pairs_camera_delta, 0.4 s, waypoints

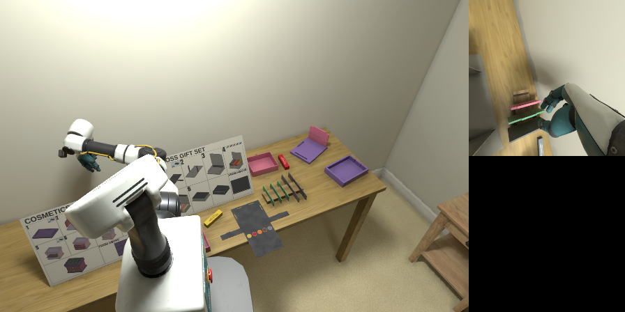R -594 53 1317, 36 74 57, -81 -5 58, 18, tips 15 30 125, 24 63 126, 6 63 125, -10 40 66, -21 39 60. Base. Camera 1981, -2 -72 -69

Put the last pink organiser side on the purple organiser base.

position x=-13 y=+40 z=+40 rotation rx=-0.2 ry=-23.6 rz=-10.6 grip=+1 thumb thumb_x=+0 thumb_y=+0 thumb_z=+0 middle middle_x=+0 middle_y=+1 middle_z=+0 ring ring_x=+0 ring_y=+0 ring_z=+0 little little_x=+1 little_y=+0 little_z=+0 | base forward=+0 left=+0 turn_left=+0.0
